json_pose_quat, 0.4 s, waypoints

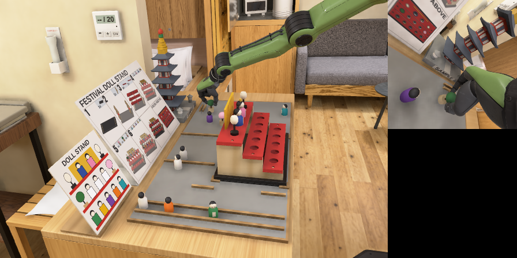R 381 -731 57, -31 -15 -94, 43 -90 0, 15, tips 15 25 124, 15 66 125, 7 44 69, -10 41 61. Base. Camera 1065 391 592, -42 -79 -45, -86 50 -7
{"arm": {"position": [0.381, -0.731, 0.057], "rotation": [0.040, 0.960, 0.218, -0.173], "gripper": 0.015, "thumb": [0.015, 0.025, 0.124], "index": [0.015, 0.066, 0.125], "middle": [0.007, 0.044, 0.069], "ring": [-0.010, 0.041, 0.061]}, "base": [0.000, 0.000, 0.000]}

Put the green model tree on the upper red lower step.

{"arm": {"position": [0.380, -0.731, 0.096], "gripper": 0.000, "thumb": [0.015, 0.029, 0.123], "index": [0.015, 0.062, 0.124], "middle": [0.007, 0.044, 0.070], "ring": [-0.010, 0.041, 0.062]}}
